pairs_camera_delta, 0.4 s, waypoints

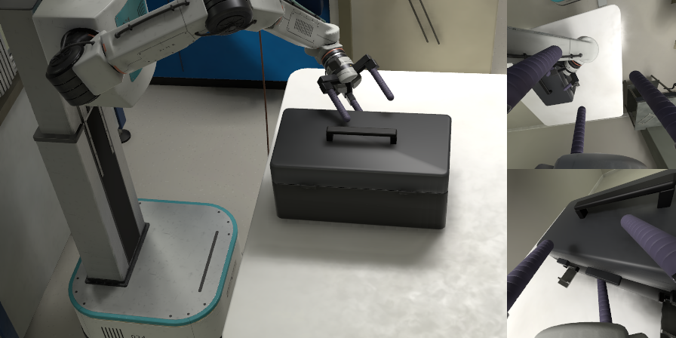R 274 -132 2011, 42 79 -44, -85 17 -50, 116. L 157 -504 1971, 11 71 69, 19 -70 69, 116. Camera 1506, -11 -71 -69

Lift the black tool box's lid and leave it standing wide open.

R: position x=-3 y=-12 z=-23 rotation rx=+3.7 ry=+0.5 rz=-0.8 | L: position x=+0 y=-1 z=+0 rotation rx=+0.0 ry=+0.1 rz=-0.1
